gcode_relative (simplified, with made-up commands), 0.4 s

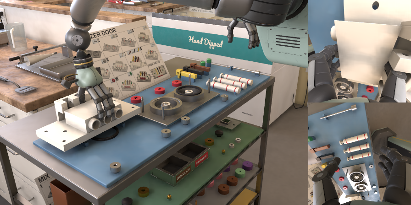R 404 -326 205, -1 0 -100, -98 18 1, 100, tips 0 -59 145, 23 58 146, 0 58 146, -23 57 147. L 578 325 94, -17 0 -99, 99 0 -17, 117, tips 0 65 145, 23 -53 147, 0 -69 147, -23 -53 147. Base. Camera -231 934 566, 61 -68 -42, -75 -66 -4

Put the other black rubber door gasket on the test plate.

T1 G91 G1 X-0.7 Y-0.1 Z0.3 A0.0 B0.0 C0.0 S100.3
T2 G91 G1 X-27.2 Y-14.9 Z58.4 A0.0 B0.0 C0.0 S102.0
T2 M100 (thumb) 0.0 -1.9 0.0
T2 M100 (index) 0.0 -2.6 0.1
T2 M100 (middle) 0.0 -1.1 -1.0
T2 M100 (ring) 0.0 -3.6 0.1
